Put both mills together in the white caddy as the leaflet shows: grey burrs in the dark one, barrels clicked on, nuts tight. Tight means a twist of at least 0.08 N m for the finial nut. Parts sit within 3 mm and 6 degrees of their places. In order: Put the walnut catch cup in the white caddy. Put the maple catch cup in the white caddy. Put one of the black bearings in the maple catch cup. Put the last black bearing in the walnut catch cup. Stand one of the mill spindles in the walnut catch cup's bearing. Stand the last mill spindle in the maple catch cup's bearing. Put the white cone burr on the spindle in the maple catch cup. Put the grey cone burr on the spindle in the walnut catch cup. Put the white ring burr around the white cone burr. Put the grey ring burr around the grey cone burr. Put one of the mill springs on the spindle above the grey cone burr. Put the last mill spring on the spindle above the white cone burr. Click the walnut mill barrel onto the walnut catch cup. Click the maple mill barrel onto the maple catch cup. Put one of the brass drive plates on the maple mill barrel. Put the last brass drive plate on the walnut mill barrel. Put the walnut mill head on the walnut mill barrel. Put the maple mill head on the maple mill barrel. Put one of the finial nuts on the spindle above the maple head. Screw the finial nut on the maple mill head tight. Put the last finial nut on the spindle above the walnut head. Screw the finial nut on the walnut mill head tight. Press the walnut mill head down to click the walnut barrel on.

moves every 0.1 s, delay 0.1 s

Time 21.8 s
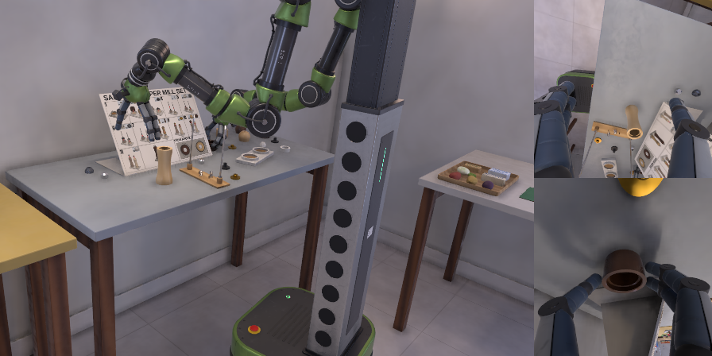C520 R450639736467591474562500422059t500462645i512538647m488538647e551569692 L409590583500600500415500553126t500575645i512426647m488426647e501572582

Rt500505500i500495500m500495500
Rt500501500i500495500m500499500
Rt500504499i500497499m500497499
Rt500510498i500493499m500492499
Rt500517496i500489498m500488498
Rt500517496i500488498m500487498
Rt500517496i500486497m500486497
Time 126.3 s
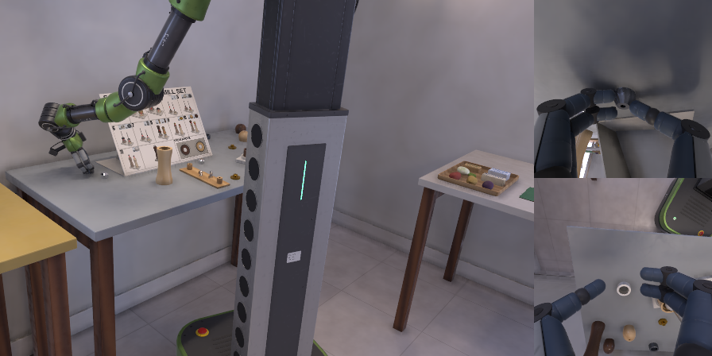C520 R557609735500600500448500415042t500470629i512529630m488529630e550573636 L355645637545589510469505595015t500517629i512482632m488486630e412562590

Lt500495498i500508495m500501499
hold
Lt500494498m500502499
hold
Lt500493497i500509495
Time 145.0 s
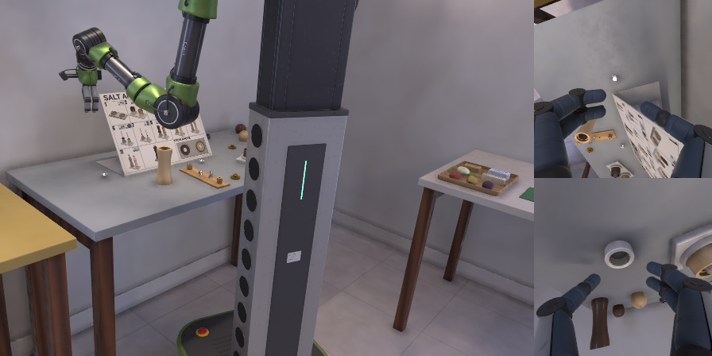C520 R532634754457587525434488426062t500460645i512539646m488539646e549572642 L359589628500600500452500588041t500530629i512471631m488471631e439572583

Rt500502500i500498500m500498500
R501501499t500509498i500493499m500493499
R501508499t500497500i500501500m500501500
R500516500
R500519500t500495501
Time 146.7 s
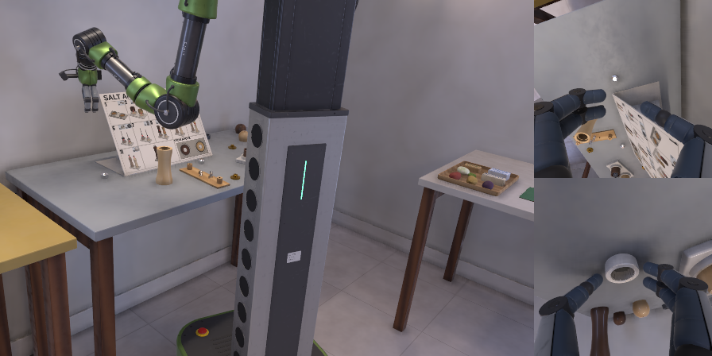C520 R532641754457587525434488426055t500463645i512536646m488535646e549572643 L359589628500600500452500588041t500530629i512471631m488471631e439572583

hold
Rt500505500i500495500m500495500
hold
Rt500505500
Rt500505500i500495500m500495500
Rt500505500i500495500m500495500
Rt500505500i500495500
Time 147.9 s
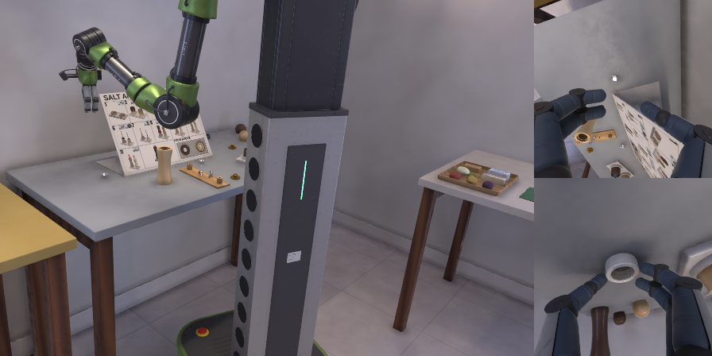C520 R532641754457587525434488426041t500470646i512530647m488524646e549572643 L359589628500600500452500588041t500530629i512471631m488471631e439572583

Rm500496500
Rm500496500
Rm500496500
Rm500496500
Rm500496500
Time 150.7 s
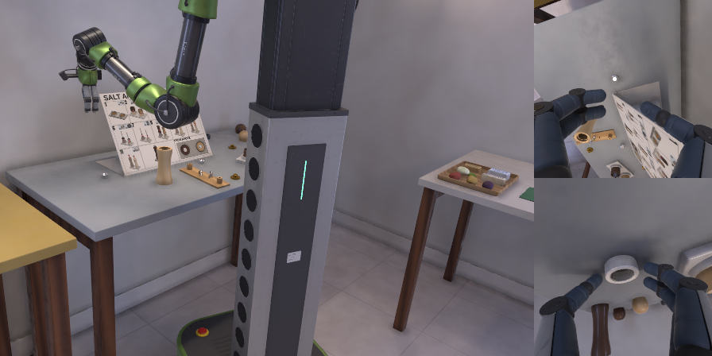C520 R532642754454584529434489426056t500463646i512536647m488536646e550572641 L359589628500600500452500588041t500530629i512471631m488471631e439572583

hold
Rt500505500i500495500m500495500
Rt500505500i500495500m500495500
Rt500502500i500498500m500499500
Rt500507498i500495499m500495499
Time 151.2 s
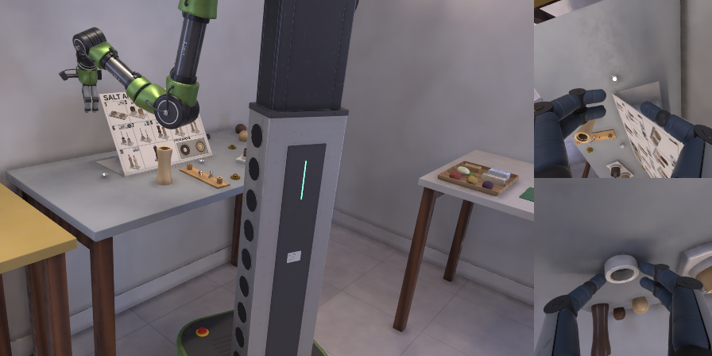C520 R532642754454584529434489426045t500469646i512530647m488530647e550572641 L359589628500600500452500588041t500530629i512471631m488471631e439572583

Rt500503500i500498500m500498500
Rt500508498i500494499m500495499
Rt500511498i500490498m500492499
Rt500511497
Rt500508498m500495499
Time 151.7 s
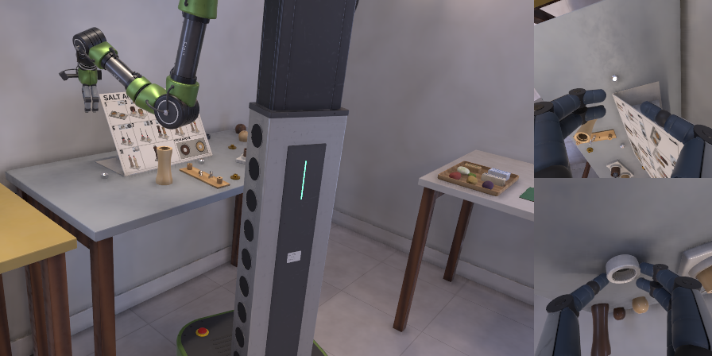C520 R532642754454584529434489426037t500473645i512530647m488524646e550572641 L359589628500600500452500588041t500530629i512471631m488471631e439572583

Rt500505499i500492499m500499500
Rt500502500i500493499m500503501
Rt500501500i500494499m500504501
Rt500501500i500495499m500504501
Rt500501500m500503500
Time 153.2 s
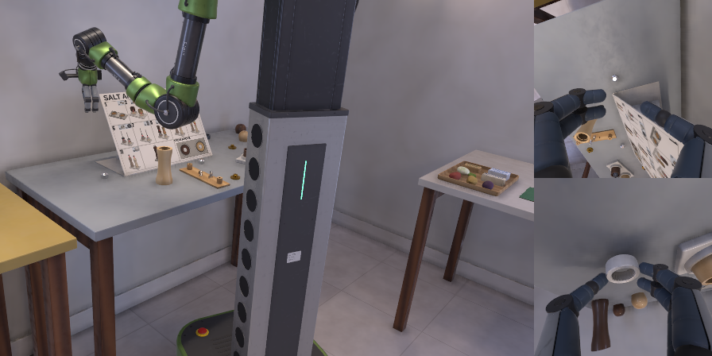C520 R532638754454584529434489426040t500471645i512529647m488527646e550572640 L359589628500600500452500588041t500530629i512471631m488471631e439572583

Rt500505499i500494499m500497500
Rt500506499i500493499
hold
Rt500504499i500494499
Rt500502499i500495499m500501500
R500493499t500501500i500496499m500502500
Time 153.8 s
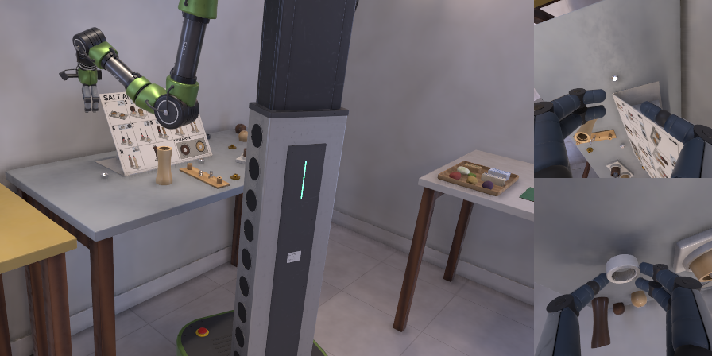C520 R532637754454584529434489426038t500472645i512529647m488524646e550572640 L359589628500600500452500588041t500530629i512471631m488471631e439572583

R500482498
R498467494m500502500
R494452488m500501500
R490440480t500503499i500496499
R486432473t500504499i500495499m500499500
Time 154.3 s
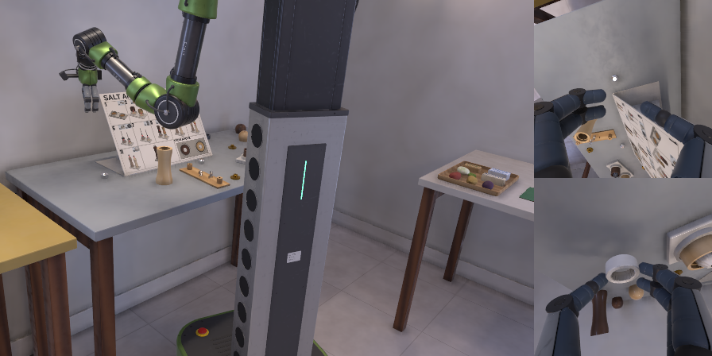C520 R532628752454584529434489426040t500471646i512529646m488526646e550572637 L359589628500600500452500588041t500530629i512471631m488471631e439572583

R483429468
R482428467499499500500t500504499
R477430467m500499500
R471433467498499500500
R463437467
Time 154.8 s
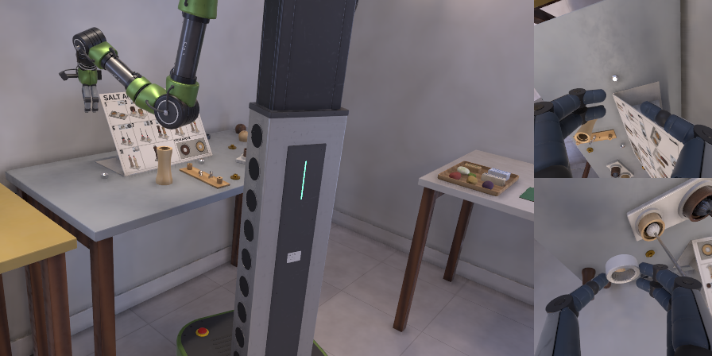C520 R525599741454584529434489426039t500472645i512529646m488525646e550573629 L359589628500600500452500588041t500530629i512471631m488471631e439572583

R455442468498500500500t500503500
R456461473i500496500
R465491480m500501500
R479522489t500502499
R490545495i500496499
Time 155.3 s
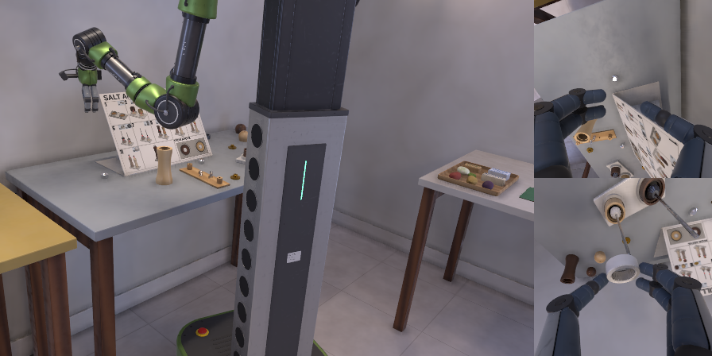C520 R508580729455585528434489426039t500472646i512530647m488525646e550573631 L359589628500600500452500588041t500530629i512471631m488471631e439572583

R497556499t500501500m500501500
R500561500i500497499
R501561501t500503500i500495499
R500560502t500504499m500499500
R500557503
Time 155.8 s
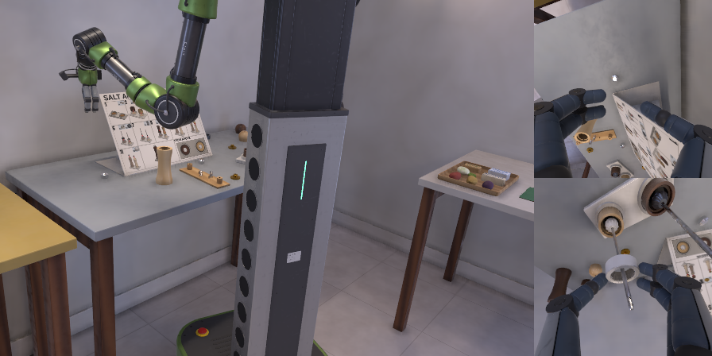C520 R505602729454585526434488426040t500471646i512529647m488526646e553573624 L359589628500600500452500588041t500530629i512471631m488471631e439572583

R499551505t500503499i500496499m500499500
R499543505i500497499m500501500
R499534504t500502500
R500524501
R500513500i500495499
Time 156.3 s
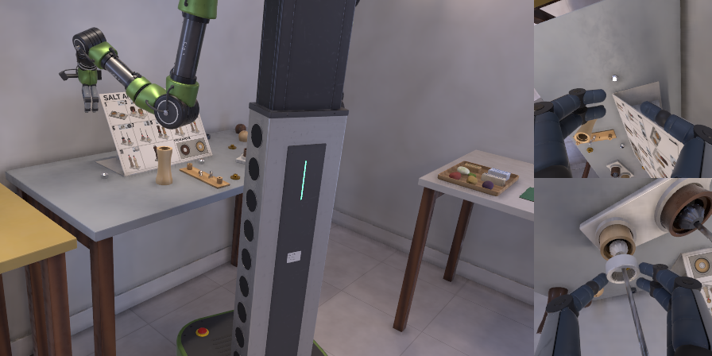C520 R505623731454585526434488426039t500472645i512529647m488526646e553572623 L359589628500600500452500588041t500530629i512471631m488471631e439572583

Rt500504499m500499500
hold
hold
R501500499t500503500i500496500
R501502499t500502500
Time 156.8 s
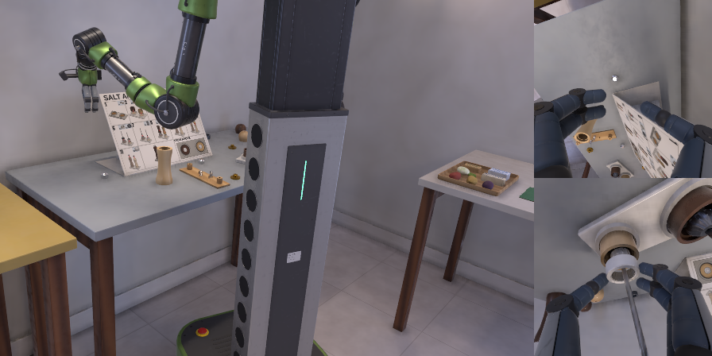C520 R504626731454585527434488426039t500472645i512529646m488525646e553572624 L359589628500600500452500588041t500530629i512471631m488471631e439572583

R501504499500500499500m500501500
R501506499t500501499i500497499
R501506499
R501507499m500501500
R501507499t500502500i500496499
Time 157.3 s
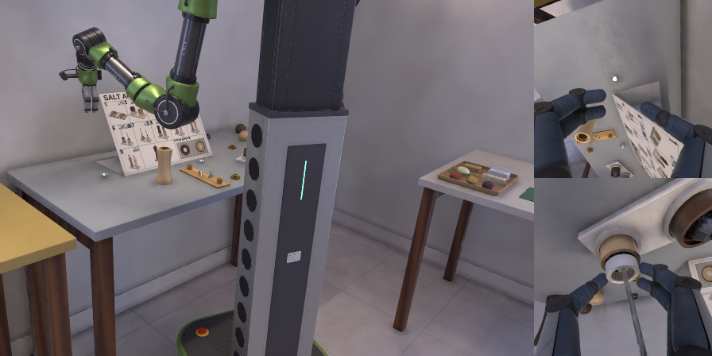C520 R505628731455585527434488426040t500471645i512529647m488526646e553573624 L359589628500600500452500588041t500530629i512471631m488471631e439572583

Rt500506499i500494499m500497500
Rt500508499i500492499m500496500
Rt500507499i500493499
R500500499t500504499i500494499m500499500
Rt500502500i500494499m500501500
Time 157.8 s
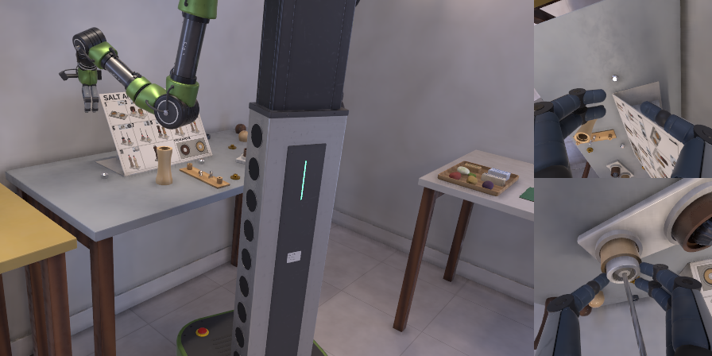C520 R505630731455585527434488426037t500473645i512530647m488523646e553573624 L359589628500600500452500588041t500530629i512471631m488471631e439572583

Rt500501500i500495499m500503500
Rt500501500i500497500m500501500
Rt500501500i500499500m500499500
R501500500t500499500i500501500m500499500
Rt500498500i500503500m500501500
Rt500497500i500504500m500504500
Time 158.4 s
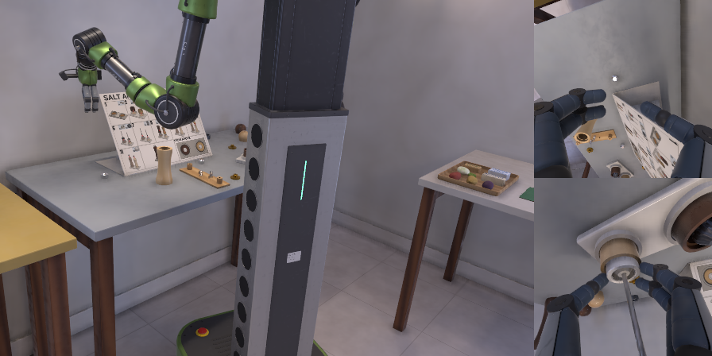C520 R504630730455585527434488426039t500472646i512530647m488524646e553572624 L359589628500600500452500588041t500530629i512471631m488471631e439572583

Rt500494500i500505500m500508500
Rt500493500m500509501
Ri500501500
Rt500498500
Rm500502500
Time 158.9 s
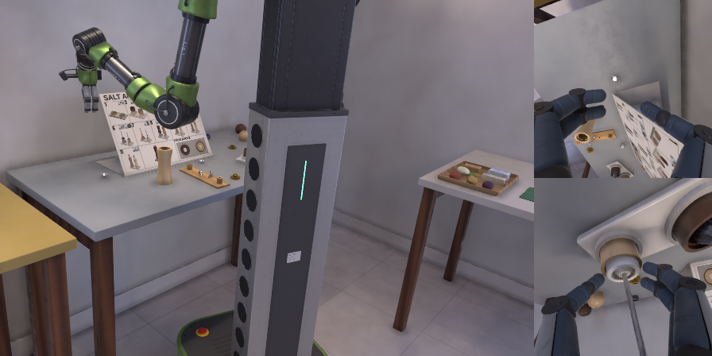C520 R504630731455585527434488426052t500465646i512535647m488533647e553573624 L359589628500600500452500588041t500530629i512471631m488471631e439572583

R501497499
R502489497
R506481494 L502500496
R514475486 L504499487500498500500
R525474485500501500500 L507499474500495500500
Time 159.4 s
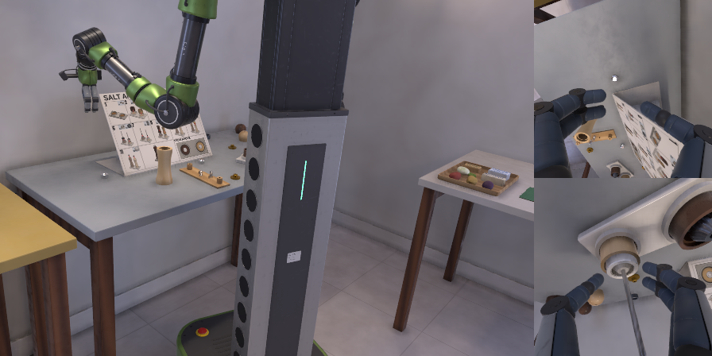C520 R505627730455585527434488426053t500464646i512535647m488534647e553572623 L359589628500600500452500588041t500530629i512471631m488471631e439572583

R539476496499503501500 L511499456500492500500
R547479515499506501500 L514500442500489500500
R550482538501509501500 L516500433500488500500
R547484555503511500500 L516500429500487500500
R542485563503510500500 L517500427499486500500
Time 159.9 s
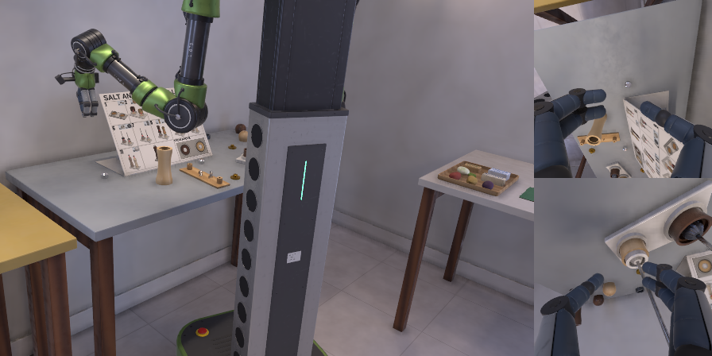C520 R520618731456585529430487430053t500464646i512535647m488534647e553572620 L363589610500600501443499582041t500530629i512471631m488471631e448573578

R537485562503509501500 L517500425499486500500
R529487551502507501500 L517499424499486499500
R521490536501505501500 L517499424499487499500
R512493519 L516499424499486500500
L516500425499486500500
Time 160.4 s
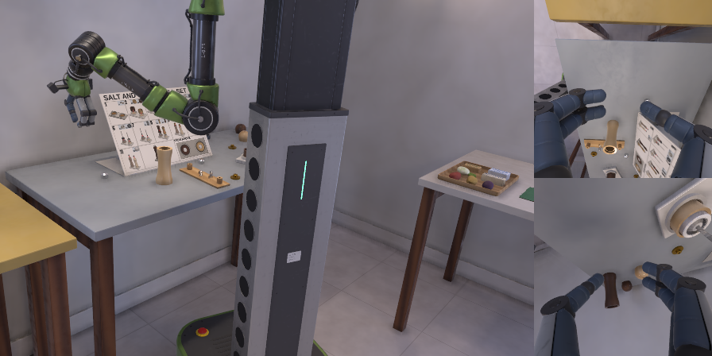C520 R534613755458583536422488438053t500464646i512535647m488534647e550572637 L369589580500600501428499569041t500530629i512471631m488471631e458573578

L516500428499487500500
L514500434499488499500
L511500447499491499500
L508500461499493499500
L505499477
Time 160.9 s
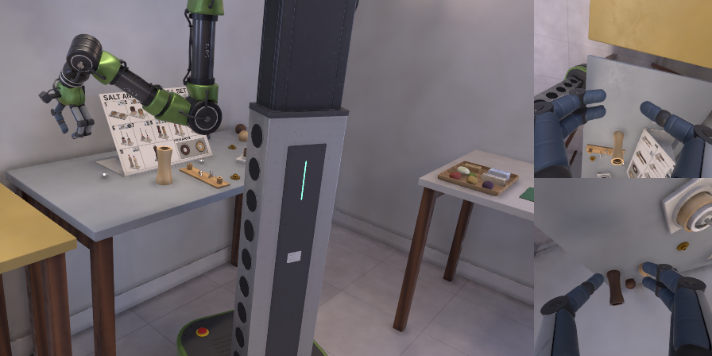C520 R536612757459583537422488439053t500464646i512535647m488534647e550572640 L375589552500600501417499555041t500530629i512471631m488471631e456573579

hold
hold
L501500499
hold
hold
B499498503
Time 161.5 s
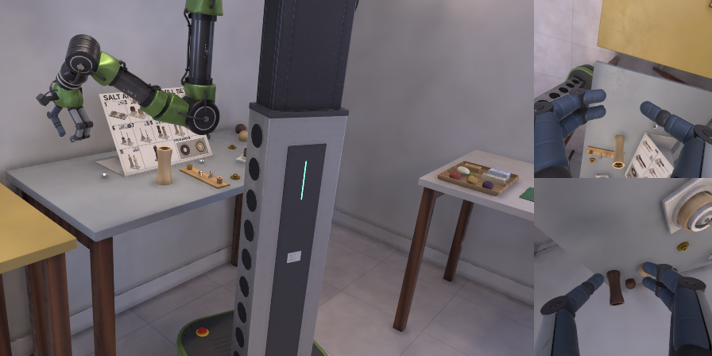C520 R535612757459583537422488439053t500464646i512535647m488534647e550572640 L376589546500600500415500553041t500530629i512471631m488471631e455573578

B497494510
B494489520
B491483529
B489477538
B487472546
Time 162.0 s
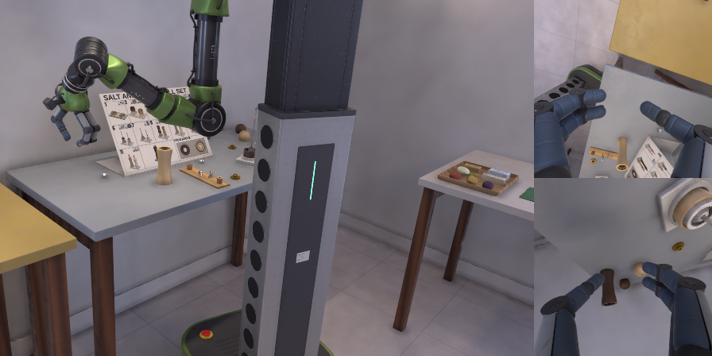C520 R530612758456583534426488434053t500464646i512535647m488534647e552572641 L384589537501600500412500547041t500530629i512471631m488471631e460573575

B485468554
B483463561
B482459568
B481457573
B480454577
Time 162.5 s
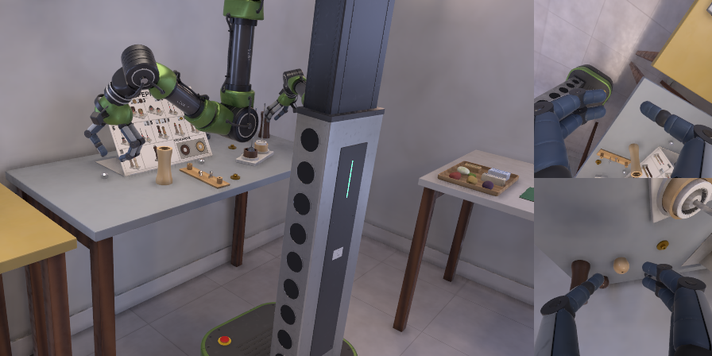C520 R512612760450583524442488419053t500464646i512535647m488534647e559572651 L419589513500600500404500526041t500530629i512471631m488471631e483573567

B479452580
B478450582
B478450583
B478450584
B479451583
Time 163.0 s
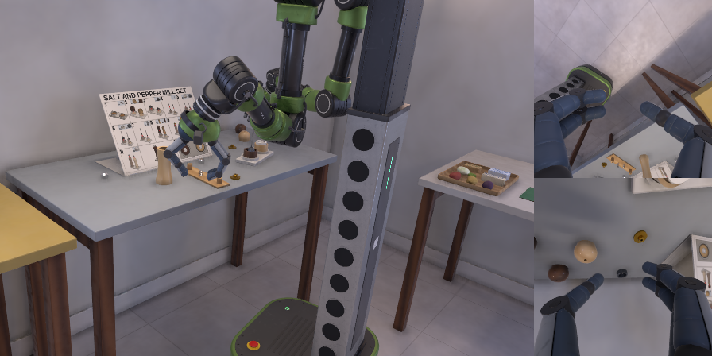C520 R489612758445583508469488406053t500464646i512535647m488534647e565572667 L472589494500600501400500497041t500530629i512471631m488471631e517573564

B479452580
B480455576
B481457571
R500500500 B482460566
B484464560
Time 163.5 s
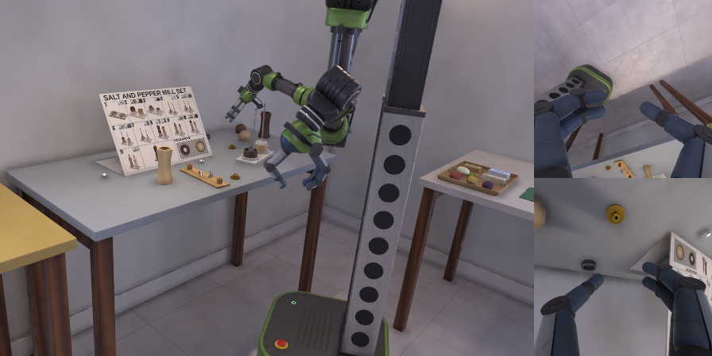C520 R468612749445583492496488401053t500464646i512535647m488534647e566572683 L526589491500600501405500469041t500530629i512471631m488471631e550573571

B486469553
B487474545
B489479536
B492484527
B495490518
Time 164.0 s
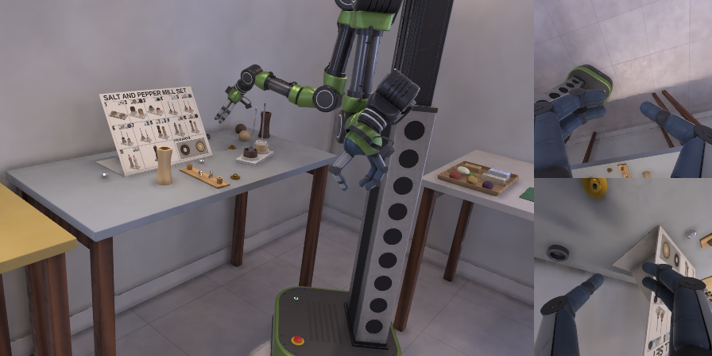C520 R457612741447583483513488402053t500464646i512535647m488534647e565572693 L558589497500600500412500453041t500530629i512471631m488471631e569573580

hold
hold
hold
hold
hold
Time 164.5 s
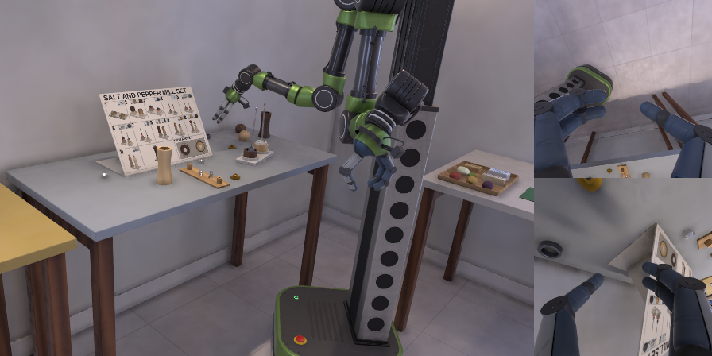C520 R455612739448583482515488402053t500464646i512535647m488534647e564572695 L561589497500600500413500451041t500530629i512471631m488471631e572573582

hold
R497504511500501500500t500498500i500501500m500502500
R491509522500503501500
R483516539500506501500
R477522553499508502500
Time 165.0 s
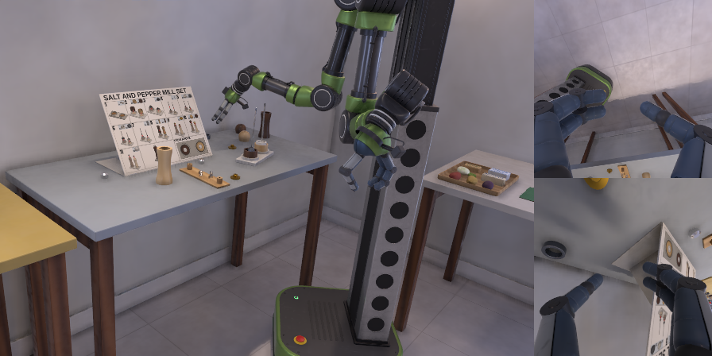C520 R453614743447583483514488402055t500463646i512535647m488536647e563572696 L562589497500600500413500451041t500530629i512471631m488471631e572573582

R474526563499509502500
R473528567500510502500
R474529566500510502500
R477530560500509502500
R484529543
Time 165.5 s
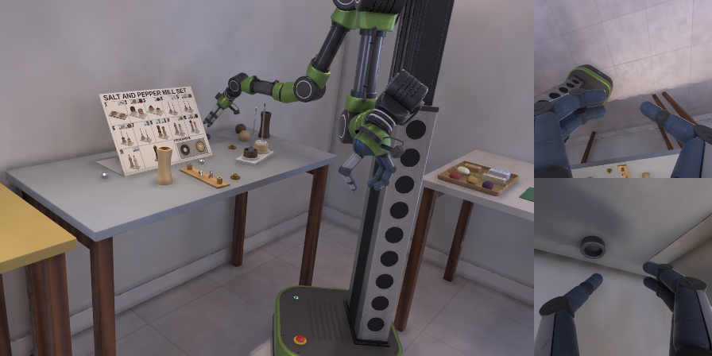C520 R442625769443581488502487401056t500463646i512535647m488536647e547567708 L561589497500600500413500451041t500530629i512471631m488471631e572573582

R491527525501504501500
R497519510
R500509503
hold
hold
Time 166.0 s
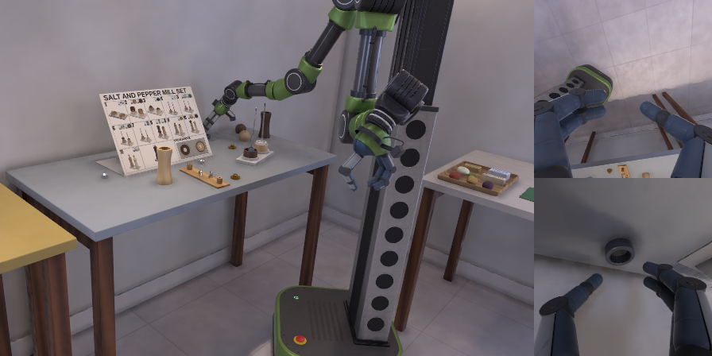C520 R439634778442581491497487401056t500463646i512535647m488536647e538562716 L561589497500600500413500451041t500530629i512471631m488471631e572573582

hold
hold
R501508499
R501515498
R501520498
R500518499
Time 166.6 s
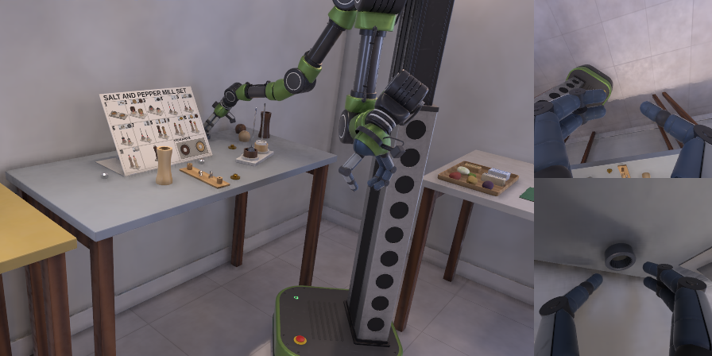C520 R439637777442581491497488401056t500463646i512535647m488536647e537562716 L562589497500600500413500451041t500530629i512471631m488471631e572573582

R500512499
hold
hold
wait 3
Rt500508500i500494500m500495500
Rt500510500
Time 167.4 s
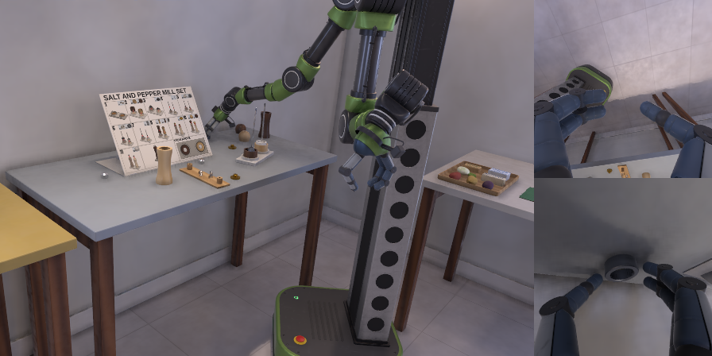C520 R439641777442581492497488401056t500463646i512535647m488536647e536560718 L562589497500600500413500451041t500530629i512471631m488471631e572573582

Rt500505500m500495500
Rt500505500i500494500m500495500
Rt500499500m500494500
Rt500503499i500497499m500498499
Rt500509498i500493498m500495499
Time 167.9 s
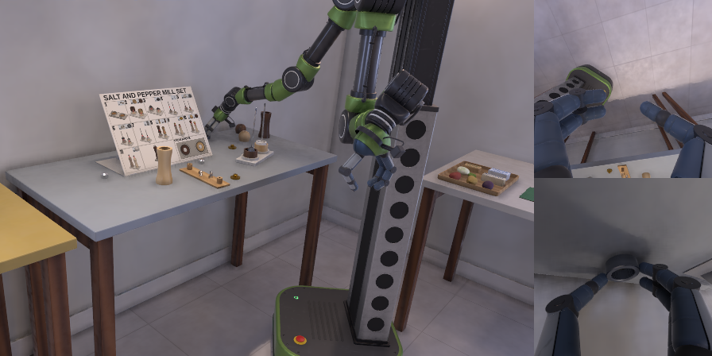C520 R439641777442581492497488401042t500470646i512529647m488529647e536560718 L561589497500600500413500451041t500530629i512471631m488471631e572573582

Rt500515496i500490497m500492498
Rt500515496i500488497m500491498
Rt500514496i500485496m500492498
Rt500510497i500486497m500497499
Rt500507499i500488498m500501501
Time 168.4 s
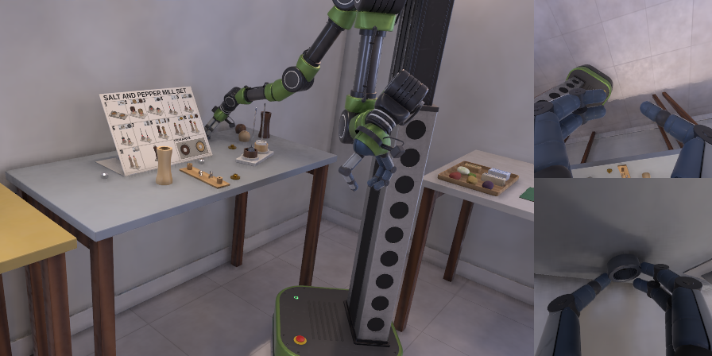C520 R439641777442581492497488401033t500475645i512531647m488520645e536560718 L561589497500600500413500451041t500530629i512471631m488471631e572573582

Rt500505499i500490498m500504501
Rt500503499i500491498m500505501
Rt500502500i500492499m500504501
Rm500504501
Rt500504499i500490498m500501500
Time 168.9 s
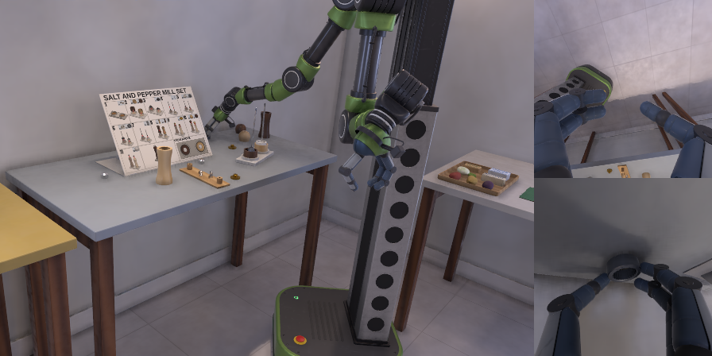C520 R439641777442581492497488401036t500473645i512530647m488523645e536560718 L561589497500600500413500451041t500530629i512471631m488471631e572573582

Rt500506499
Rt500506499i500492498
hold
Rt500505499
Ri500493499
hold
R501498499t500504499m500501501
hold
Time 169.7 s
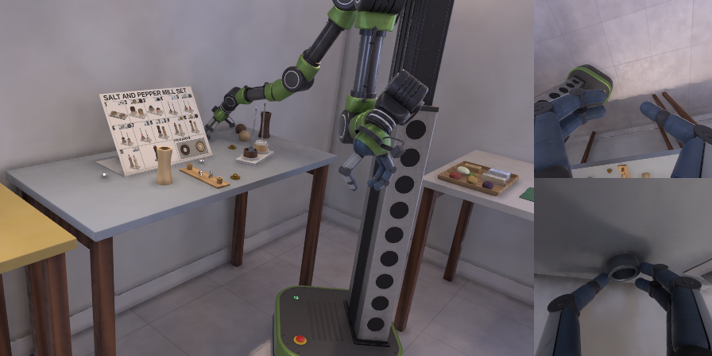C520 R439641777442581492497488401037t500473646i512530647m488524646e536560718 L561589497500600500413500451041t500530629i512471631m488471631e572573582

R501496499i500493499
R501494500
R501492500
R501491500t500503500i500494499m500501500
R502490500
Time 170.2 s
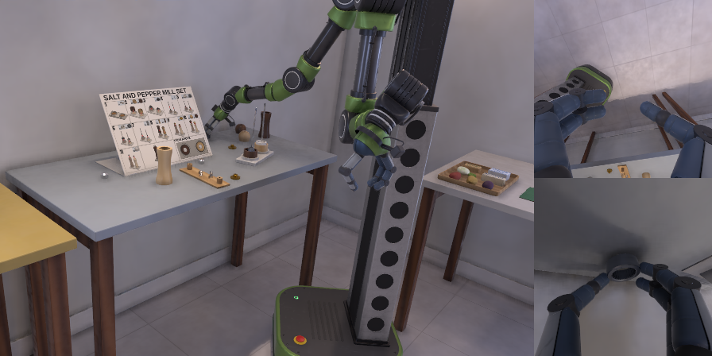C520 R439640777442581492497488401038t500473646i512530647m488525646e536561717 L561589497500600500413500451041t500530629i512471631m488471631e572573582

R501489500
R501489500t500503499
Ri500495499m500501500
Rt500502499
hold
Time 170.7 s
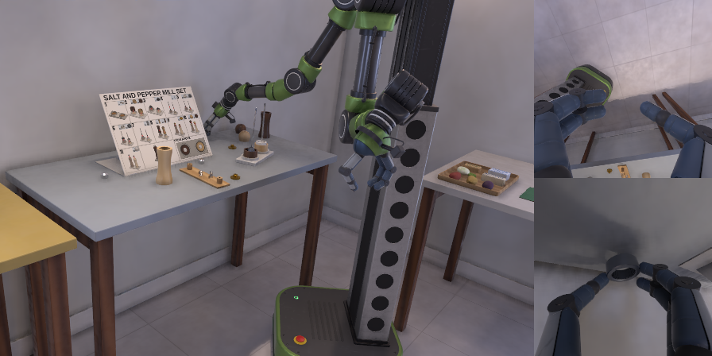C520 R439636777442581492497488401039t500472646i512530647m488526646e538562716 L561589497500600500413500451041t500530629i512471631m488471631e572573582

Rt500504499i500493499m500499500
Rt500506498i500492498m500498499
Rt500508498i500491498m500497499
Rt500511497i500489497m500494498
R501498500t500515496i500484496m500492498
R501497500
